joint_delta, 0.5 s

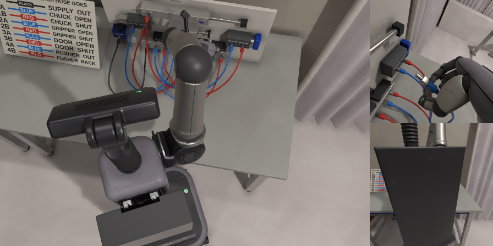R joints 162 12 -7 124 113 57 -5, 398 -345 1076, 38 -22 -90, -60 -80 -5, 3, tips 14 28 91, 15 48 92, 5 38 53, -9 36 47. Torso joints 826. Base. Camera -205 -97 2281, 29 -7 -95, -29 -96 -2

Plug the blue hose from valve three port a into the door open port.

R461504544448493483438497t500507497i501494497m500500500r500500501 B500500500
